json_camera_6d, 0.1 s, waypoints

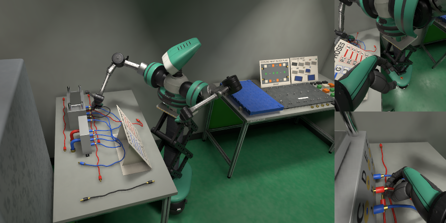R -621 -19 2058, -56 71 43, 14 -43 89, 11, tips 15 33 125, 23 58 126, 6 60 126, -10 40 66, -22 39 60. L 126 94 1575, 31 70 64, 51 44 -74, 29, tips 15 -25 124, 24 -69 125, 7 -68 125, -10 -40 66, -21 -39 60. Base. Camera 2093, 8 -82 -56
{"right": {"position": [-0.621, -0.019, 2.058], "rotation": [-0.820, -0.555, -0.141, 0.142, -0.434, 0.890], "gripper": 0.011, "thumb": [0.015, 0.033, 0.125], "index": [0.023, 0.058, 0.126], "middle": [0.006, 0.060, 0.126], "ring": [-0.010, 0.040, 0.066], "little": [-0.022, 0.039, 0.060]}, "left": {"position": [0.126, 0.094, 1.575], "rotation": [0.804, -0.553, 0.220, 0.508, 0.444, -0.738], "gripper": 0.029, "thumb": [0.015, -0.025, 0.124], "index": [0.024, -0.069, 0.125], "middle": [0.007, -0.068, 0.125], "ring": [-0.010, -0.040, 0.066], "little": [-0.021, -0.039, 0.060]}, "base": [0.000, 0.000, 0.000]}

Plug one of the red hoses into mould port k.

{"right": {"position": [-0.621, -0.019, 2.058], "rotation": [-0.820, -0.554, -0.140, 0.144, -0.438, 0.888], "gripper": 0.000, "thumb": [0.015, 0.031, 0.125], "index": [0.024, 0.048, 0.125], "middle": [0.006, 0.051, 0.125], "ring": [-0.010, 0.040, 0.066], "little": [-0.021, 0.039, 0.059]}, "left": {"position": [0.126, 0.094, 1.575], "rotation": [0.806, -0.550, 0.219, 0.505, 0.444, -0.740], "gripper": 0.029, "thumb": [0.015, -0.025, 0.124], "index": [0.024, -0.069, 0.125], "middle": [0.007, -0.069, 0.125], "ring": [-0.010, -0.040, 0.066], "little": [-0.021, -0.040, 0.059]}, "base": [0.000, 0.000, 0.001]}
